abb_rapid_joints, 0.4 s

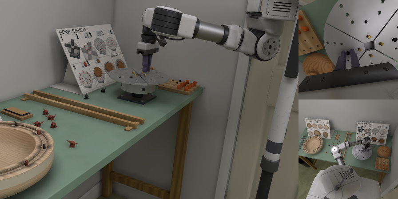R joints -46 100 92 109 -99 -85 -56, 711 -69 121, 0 0 -100, 9 100 0, 15. Torso joints 668. Base. Camera 92 1239 468, 39 -86 -32, -90 -44 8
MoveAbsJ [-46.1,99.6,91.7,108.5,-98.7,-85.3,-56.5], vmax, fine, tool0;
g_MoveTo 15.1;
Set_torso [668.3];
Set_base [0.0,0.0,0.0];

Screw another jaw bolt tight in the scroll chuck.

MoveAbsJ [-45.9,102.9,94.2,108.3,-101.4,-82.0,-112.7], vmax, fine, tool0;
